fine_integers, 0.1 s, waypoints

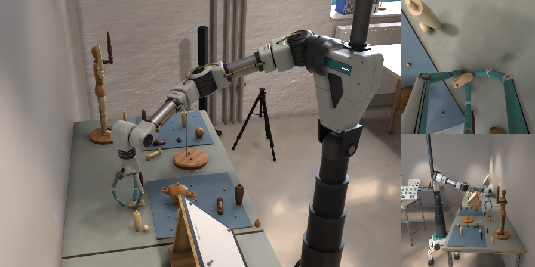R 680 -336 14, -1 0 -100, 27 -96 0, 42, tips 0 -28 199, 23 14 200, -24 13 200. Base. Camera 1194 1003 1050, -46 -75 -47, -85 52 0
68014,-33641,1427,31101,4332,-93,4212,0,-2753,19927,2345,1396,19952,-2405,1346,19975,0,0,0

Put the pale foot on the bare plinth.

67958,-33690,809,31035,4532,-19,4284,0,-2707,19922,2378,1404,19953,-2363,1411,19967,2,48,1
